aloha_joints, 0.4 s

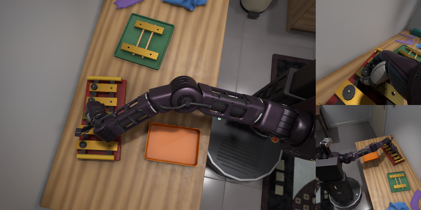R joints -17 110 -24 56 81 -64 136, 259 -778 87, 25 -41 -88, -85 -53 1, 17, tips 13 19 104, 13 60 106, 5 36 62, -8 34 54, -18 33 50. Torso joints 481. Base. Camera 315 -458 892, -23 -10 -97, -37 93 -1
[-0.299, 1.913, -0.422, 0.986, 1.420, -1.113, 2.381, 0.21, 0.013, 0.019, 0.104, 0.013, 0.060, 0.106, 0.005, 0.036, 0.062, -0.008, 0.034, 0.054, -0.018, 0.033, 0.050, 0.481, 0.000, 0.000, 0.000]

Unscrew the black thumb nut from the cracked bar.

[-0.840, 1.946, -0.005, 0.678, 1.600, -1.292, 2.460, 0.21, 0.013, 0.019, 0.104, 0.012, 0.059, 0.106, 0.005, 0.036, 0.062, -0.008, 0.034, 0.054, -0.018, 0.033, 0.049, 0.481, 0.000, 0.000, 0.000]
